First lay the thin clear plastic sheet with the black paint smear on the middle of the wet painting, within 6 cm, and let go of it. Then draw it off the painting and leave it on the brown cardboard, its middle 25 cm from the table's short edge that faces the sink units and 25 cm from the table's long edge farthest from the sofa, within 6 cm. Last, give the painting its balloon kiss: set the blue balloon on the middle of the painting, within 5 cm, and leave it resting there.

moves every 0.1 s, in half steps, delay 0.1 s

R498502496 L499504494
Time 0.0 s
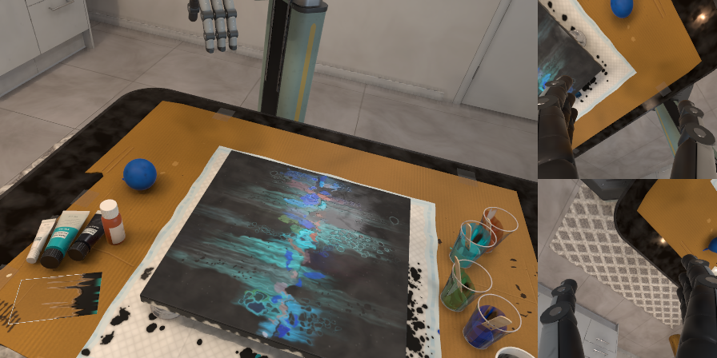C542 R411571502500600500547500412126t500425645i523574647m500574647r477574647e411499573 L477577437500600499452500588126t500576645i523426647m500426647r477426647e547498450

R495502497 L489508488496498502500e511488515
R500502493 L488518468491496506500e515486520
L484532445483494510500e515484520
L474544426475490515500e514498507
L467550418470488518500e512514494
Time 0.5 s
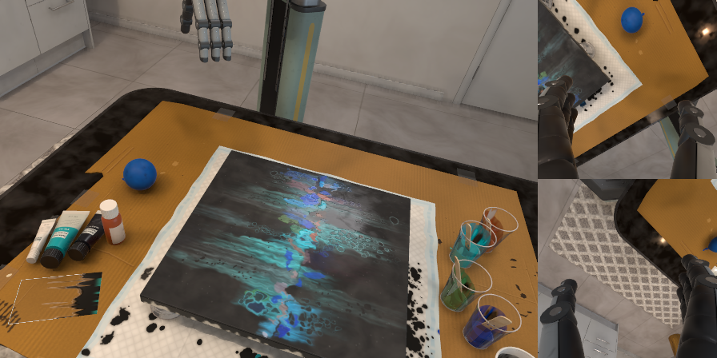C542 R411571502500600500547500412126t500425645i523574647m500574647r477574647e411499572 L472583427493599487448508585126t500576645i523426647m500426647r477426647e546497450

R496504495 L463552416469486520500
L460550417467486519500
L461550419469488517500
L460548421467488519500
L460550421466486520500
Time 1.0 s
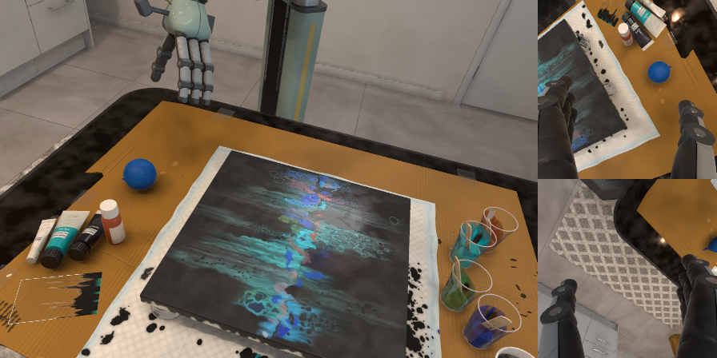C542 R411571502500600500547500412126t500425645i523574647m500574647r477574647e411499572 L464594406482590461437520575126t500576645i523426647m500426647r477426647e544504444

L460552421467488519500
L461552419469488517500
L467548428473488518500
L473538445478492514500
L482524466487496508500
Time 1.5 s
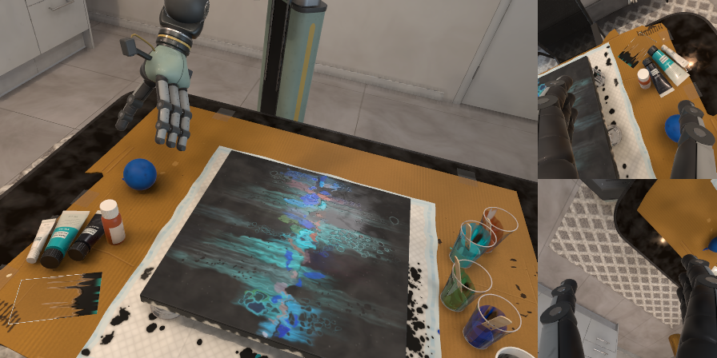C542 R411571502500600500547500412126t500425645i523574647m500574647r477574647e410499573 L455607385475571434424528559126t500576645i523426647m500426647r477426647e532515435

L490512486
L495504497498500503500
L498504499499500502500
hold
R497504493 Le498472513
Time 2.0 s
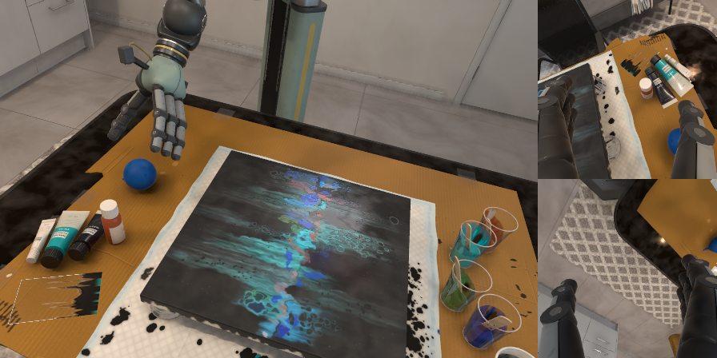C542 R411571503500600499547500412126t500425645i523574647m500574647r477574647e410499573 L454608384474569432423528558126t500576645i523426647m500426647r477426647e532516435

Le481448524
Le468434532
Le462430537
L498502496e457430541
Le455434544
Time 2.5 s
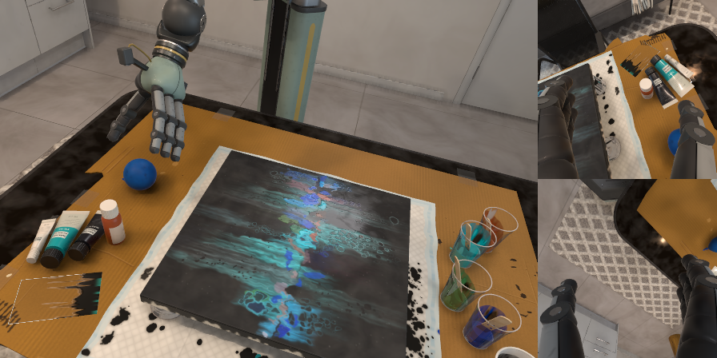C542 R411571502500600500547500412126t500425645i523574647m500574647r477574647e411499573 L453608383474569432423528558126t500576645i523426647m500426647r477426647e523507439

Le451440546
Le450444548
L498504496e453450547
Le471460538
hold
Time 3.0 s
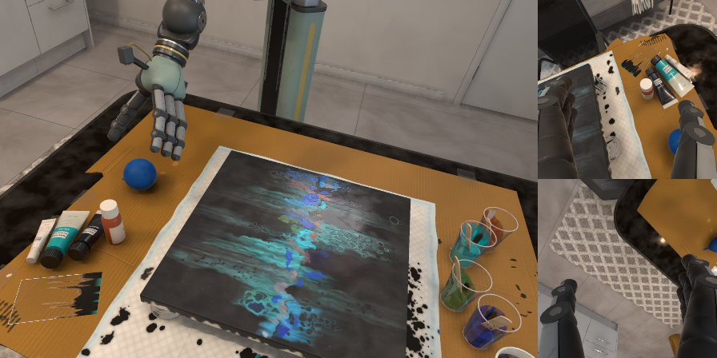C542 R411571502500600500547500412126t500425645i523574647m500574647r477574647e411499573 L453608383474569432423528558126t500576645i523426647m500426647r477426647e505495448

hold
Lt500499500
Lt500482507i500508504m500508504r500508504
Lt500449511i500527509m500527509r500530510
Lt500418502i500549510m500549510r500552510
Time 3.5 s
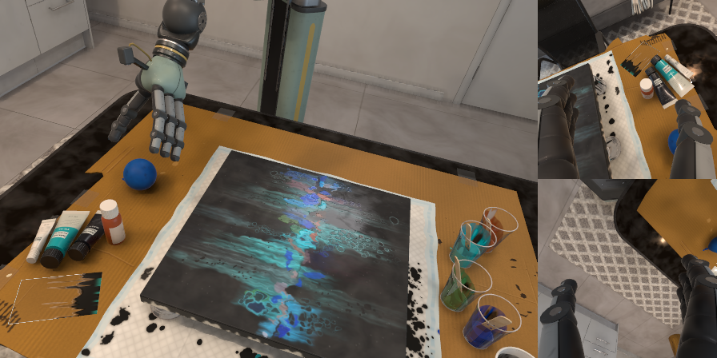C542 R411571502500600500547500412126t500425645i523574647m500574647r477574647e411499573 L454608383474569433423528558120t500568648i523430649m500430649r477430649e505495448

Lt500401478i500549506m500549506r500550505
Lt500426474i500541500m500541500r500533501
hold
Lt500477485i500510499r500510499
Li500504499r500509498
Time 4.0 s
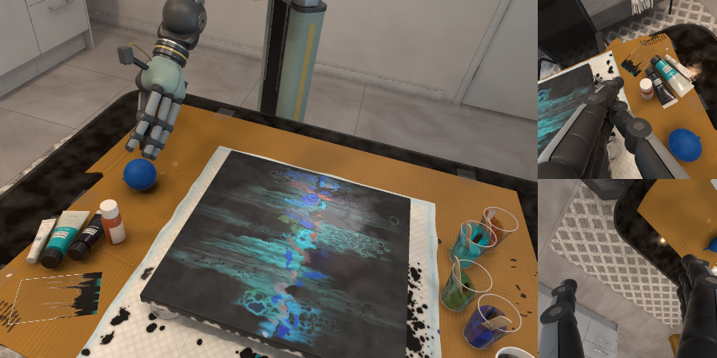C542 R411571502500600500547500412126t500425645i523574647m500574647r477574647e411499573 L453608383474569433423528558000t500480644i523488656m500470658r477483657e505495448

Lt500482487m500520498
R498508496e493494524 L499510497t500484489r500503499e509484518
R498520496e493506524 L499522497t500485490m500522498e509496518
R499532494e493518524 L498534496m500523498e510510517
R499542494e493526524 L498546496t500484489m500521498e510518514
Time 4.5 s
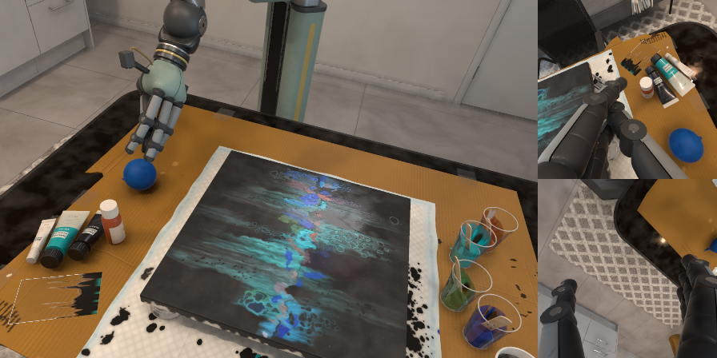C542 R411575502500600500547500412126t500425645i523574647m500574647r477574647e410503573 L454611384474569432423528558000t500478642i523491655m500467658r477491655e505499448

R499552494e488534524 L498556496t500485490m500524498e506526512
R496554495e487534525 L497556498t500486490m500520499e506526512
R496548495e490532525 L497550498m500524498e510522514
R498544496e493528524 L497544498e510518517
R499542497e494528523 L499542497t500484489e510518517
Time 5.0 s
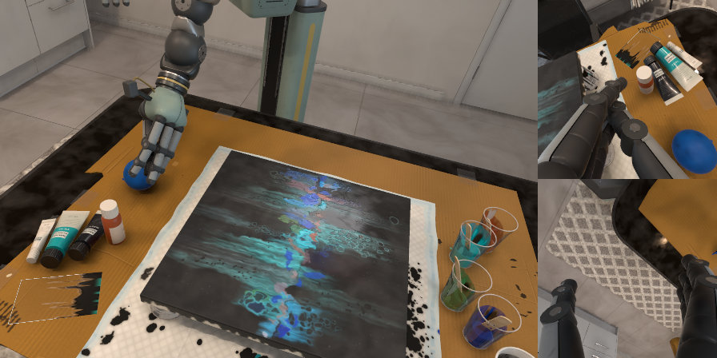C542 R411588502500600500547500412126t500425645i523574647m500574647r477574647e410515573 L453625383474569433423528558000t500479643i523491655m500467658r477491655e504511448

R499542497e494530523 L499544497t500483488e511520515
R499544494e492532521 L497546498t500484489e511522515
R499546494e495530521 L497546498t500483488e509522516
R499544494e495528521 L498546496t500484489e510520517
R498542496e494528523 L498544496t500483488e510518517
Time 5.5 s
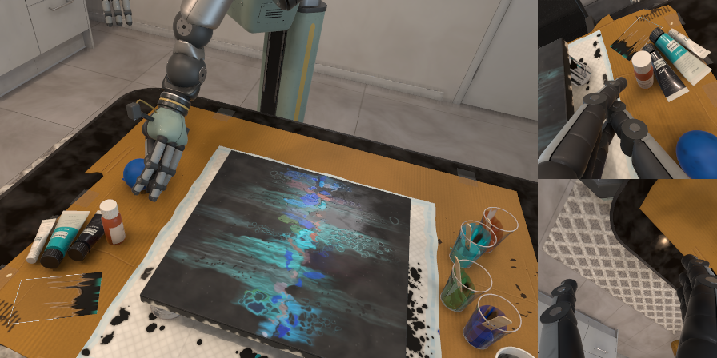C542 R411598502500600500547500412126t500425645i523574647m500574647r477574647e410524573 L454635384474569432423528558000t500479643i523491655m500467658r477491655e504520448

R498542496e494528523 L498544496t500484489e510520517
R498544496e494530523 L499544497t500483488e510520517
R499544497e492530521 L498546499t500485489e511520515
R499542497e495528521 L497544498t500483488e511520515
R498534496e500524522 L498536496t500484489e512516521
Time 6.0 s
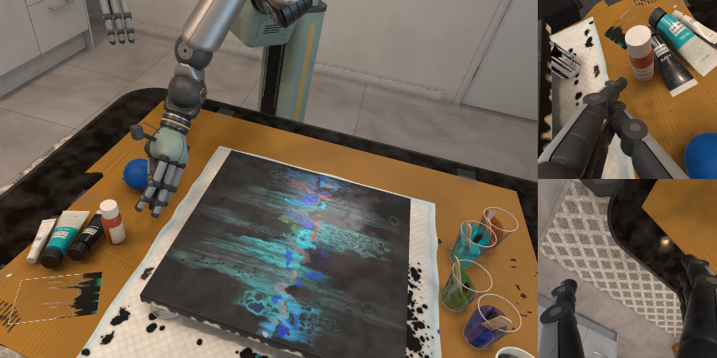C542 R411610502500600500547500412126t500425645i523574647m500574647r477574647e410537573 L453647384474569433423528558000t500479643i523491655m500467658r477491655e505534448

R499522494e501514520 L498524496t500483488e514504522
Lt500484489
Lt500483488
Lt500485489
Lt500483488
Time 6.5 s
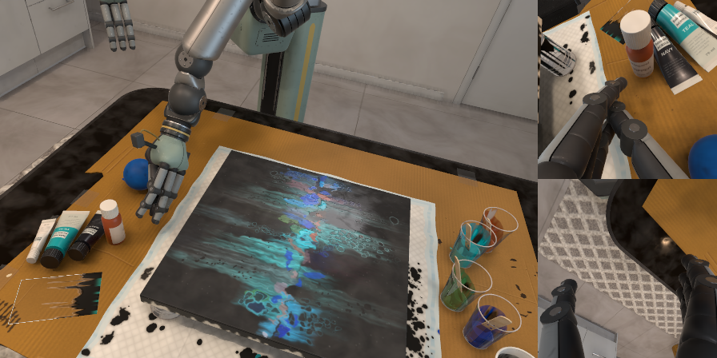C542 R411613502500600500547500412126t500425645i523574647m500574647r477574647e411540573 L453649383474569432423528558000t500479643i523491655m500467658r477491655e505537449

Lt500484489
Lt500483488
R498504496 L498510499t500484489e516486509
L498514499t500483488e522492503
L498516499t500485489e524496500
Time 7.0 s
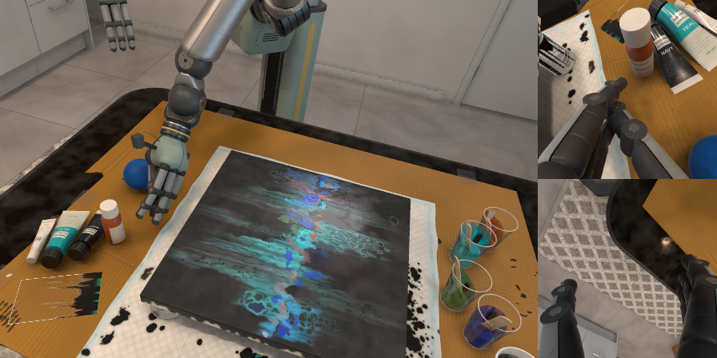C542 R411613502500600500547500412126t500425645i523574647m500574647r477574647e410540573 L453650384474569433423528558000t500479643i523491655m500467658r477491655e506537448

L498516496t500483488e524496500
L498514496t500484489e522496500
L498516499t500483488e524496500
L498516499t500484489e524496500
L497516498t500483488e523498499
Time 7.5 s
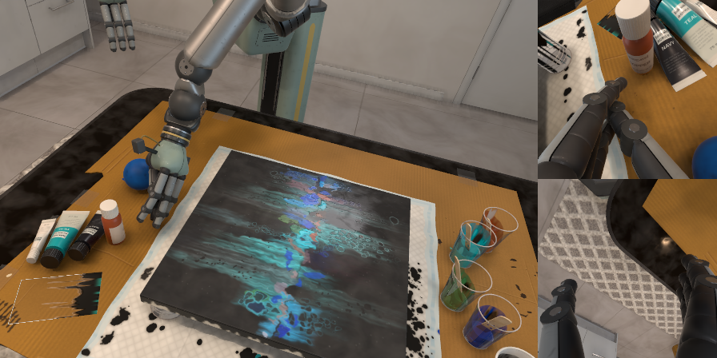C542 R411613502500600500547500412126t500425645i523574647m500574647r477574647e410540573 L454653384474569432423528558000t500479643i523491655m500467658r477491655e510541444

L499506497t500485490e511480512
Lr500501500
hold
L498504496t500484488
hold
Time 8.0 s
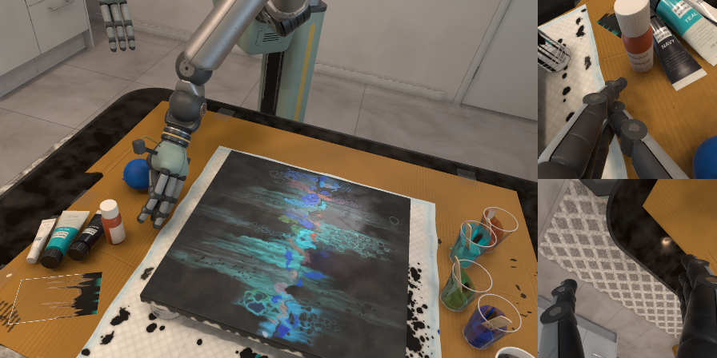C542 R411613502500600500547500412126t500425645i523574647m500574647r477574647e410540573 L454653384474569432423528558000t500479643i523491655m500467658r477491655e510542443

Lt500483488
hold
L499506497t500484489
L503508495t500483488
L512508494t500485489
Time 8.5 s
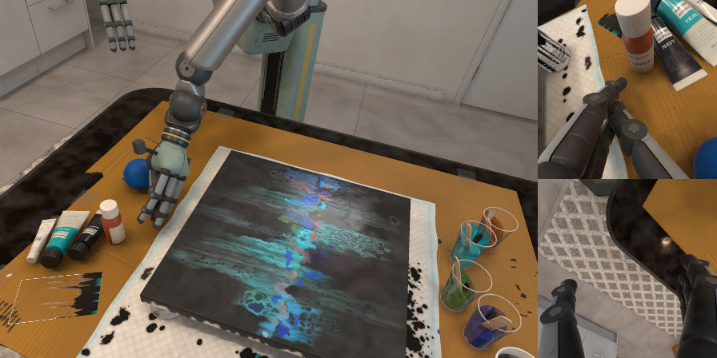C542 R411613502500600500547500412126t500425645i523574647m500574647r477574647e410540573 L454653383474569432423528558000t500478643i523491655m500467658r477492655e511542443

L518510491t500484488r500499500
L520510489t500483488
L521510490r500498501
L523510492t500484489r500497501
L526512491t500484488r500493502
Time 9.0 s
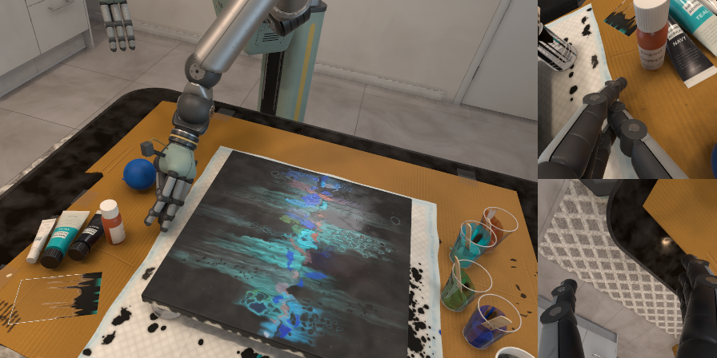C542 R411613502500600500547500412126t500425645i523574647m500574647r477574647e410540573 L459653382473569432423528558000t500478642i523491655m500467658r477497654e515542443

L527512489t500485490r500493502
L527510489r500491502
L524510490t500483488
L518510491t500485490r500490503
L512510494r500488503
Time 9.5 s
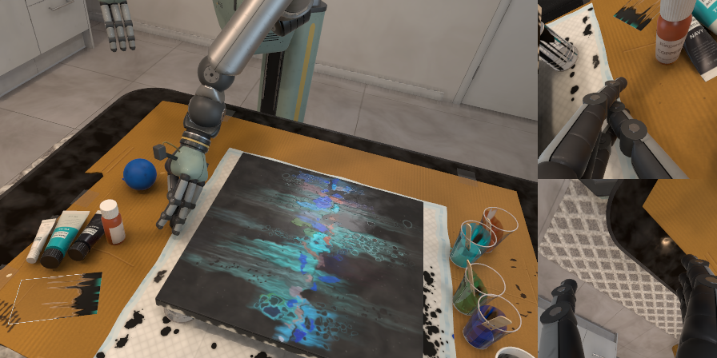C542 R411613502500600500547500412126t500425645i523574647m500574647r477574647e410540573 L464653380473569432423527558000t500478642i523491655m500466658r477498654e520542443

L506510495r500486503
Lr500486502
Lr500487502
Lt500484489
Lt500485490r500486502
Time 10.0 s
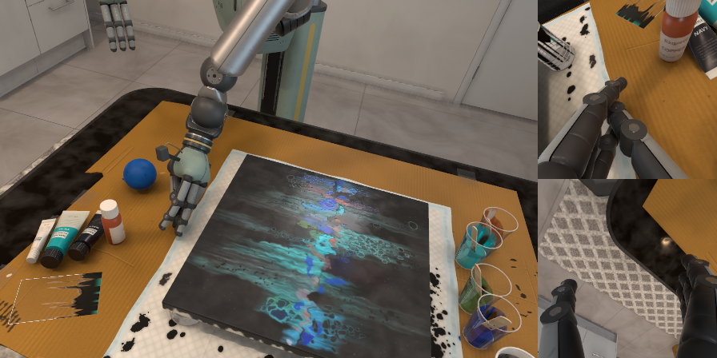C542 R411613502500600500547500412126t500425645i523574647m500574647r477574647e410540573 L465653380474569432423527558000t500478642i523491655m500466658r477494655e521542443

L499506497500500500500
L496500495t500486490r500486501
L491494492t500485490r500486501e517480514
L480484484t500484489r500494500e517482514
L467478474498504503500t500485489r500499500e511482515
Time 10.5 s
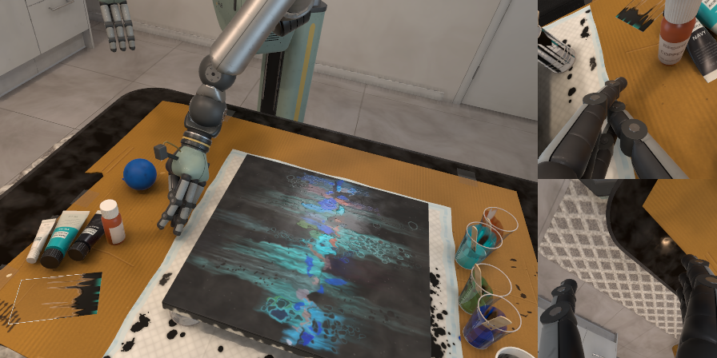C542 R411613502500600500547500412126t500425645i523574647m500574647r477574647e410540573 L464652379474569432423527558000t500478642i523491655m500466658r477487657e522542443

L460484455493510510500t500486490r500502499
L459496430487514518500r500501500
L462506415485518521500t500483488r500501499
L461510412484520520500
L458512417485522521500r500497500
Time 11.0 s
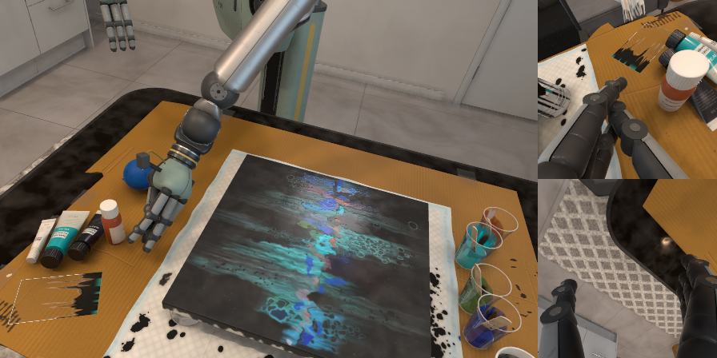C542 R411613502500600500547500412126t500425645i523574647m500574647r477574647e410540573 L454648363458558430427524564000t500478643i523491655m500467658r477494655e525549438

L454512426491526520500t500485490
L450512439493530517500
L447514446497532515500
L453514455499528512500
L463514465499522509500
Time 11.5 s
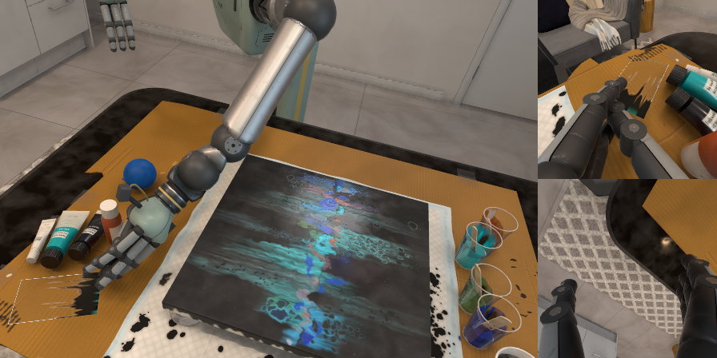C542 R411613502500600500547500412126t500425645i523574647m500574647r477574647e410540573 L441650346433545441441518579000t500478642i523490655m500466658r477491655e524567430

L476510478498514506500
hold
Lt500484489
Lt500485490
L496506495
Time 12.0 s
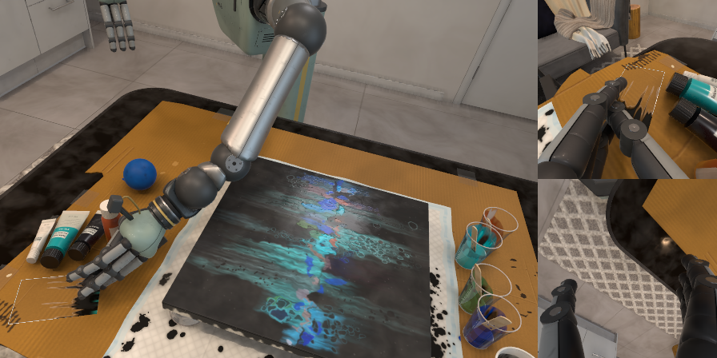C542 R411613502500600500547500412126t500425645i523574647m500574647r477574647e410540574 L437650343427542446448517584000t500478642i523490655m500466658r477491655e521575428

L494510491
L491512489
L490514490
L493514493
L497516493t500484488
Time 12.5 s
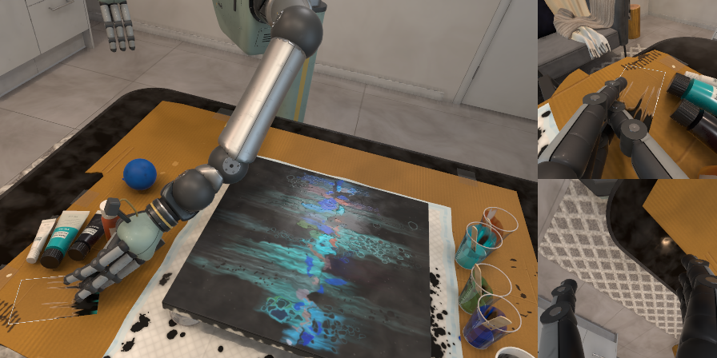C542 R411613502500600500547500412126t500425645i523574647m500574647r477574647e410540573 L436652342427542446448516584000t500478642i523490655m500466658r477491655e519576428

L497516493t500485490
L496516495
L498504496t500484488
Lt500485489
hold
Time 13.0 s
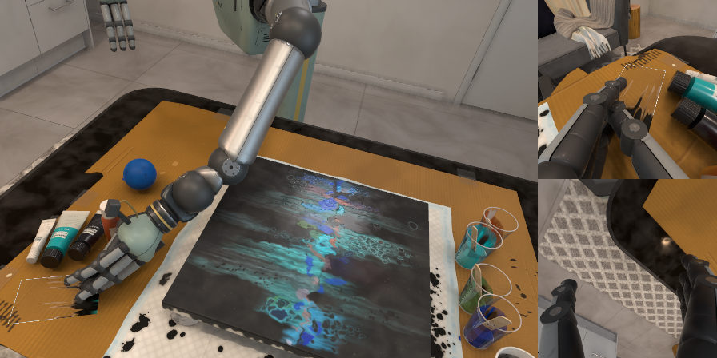C542 R411613502500600500547500412126t500425645i523574647m500574647r477574647e410540573 L436652343427542446448517584000t500478642i523490655m500466658r477490655e519577428

Lt500484488
Lt500485489
Lt500484489r500501500
hold
L496508495t500484489
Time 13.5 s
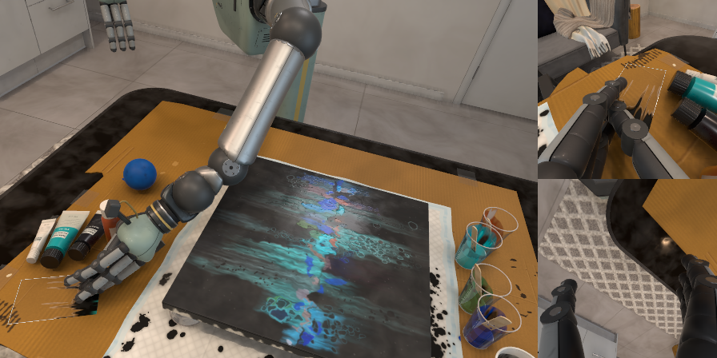C542 R411613502500600500547500412126t500425645i523574647m500574647r477574647e410540574 L436653343427542446448516584000t500478643i523490655m500467658r477491655e519577428

hold
L502510497500494500500t500484489
L510510500502488501500t500485490
L520510506503480499500t500486490
L525510510503474499500t500486490
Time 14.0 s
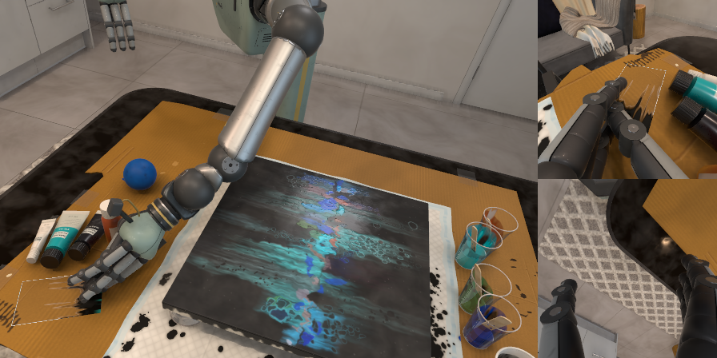C542 R411613502500600500547500412126t500425645i523574647m500574647r477574647e410540573 L438653344432542440441516579000t500477642i523490655m500466658r477491655e521574428

L526510515502470501500
L524510519500470500500
L521510522500472500500
L519510525502472501500t500484488
L515510527502472501500t500485489
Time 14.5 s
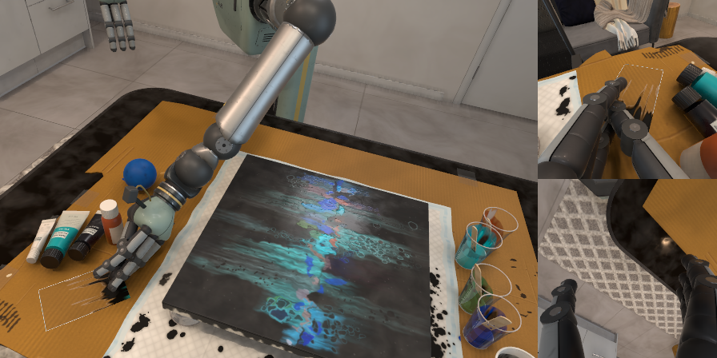C542 R411613502500600500547500412126t500425645i523574647m500574647r477574647e410540573 L445653349448541426423515562000t500478642i523490655m500466658r477491655e525569430

L512510528500474500500
L511510530500474500500t500483488
L510510531503476499500t500485489
L507510532503478499500
L507510532501480498500t500484488
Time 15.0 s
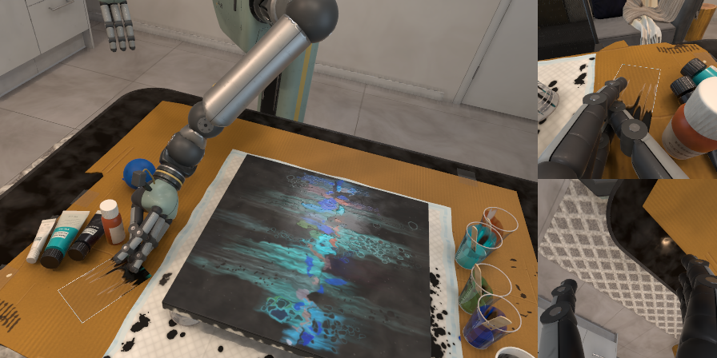C542 R411613502500600500547500412126t500425645i523574647m500574647r477574647e410540573 L449653358466542416411514543000t500478643i523490655m500466658r477490656e525568430

L507508532502484497500t500485489
L507508532505486496500t500484489
L507508532505488496500
L508508535504490498500t500483488
L509506533506494499500
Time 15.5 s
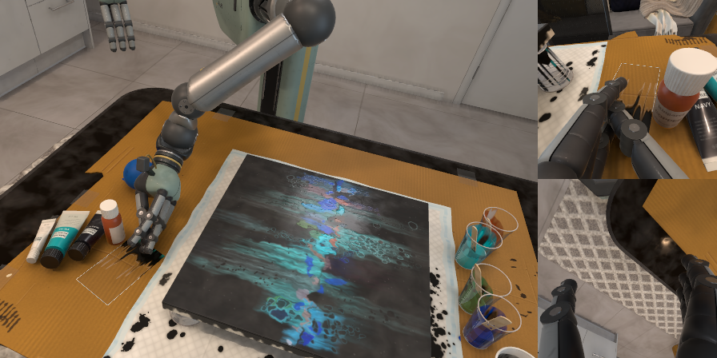C542 R411613502500600500547500412126t500425645i523574647m500574647r477574647e410541573 L452653368478544413406516531000t500478642i523490655m500466658r477490656e524569430

L510506534507498497500t500486490
L510506534505500496500
L510506534505500496500t500486490
L510506534507500497500t500484488
L512506535508500496500t500485489
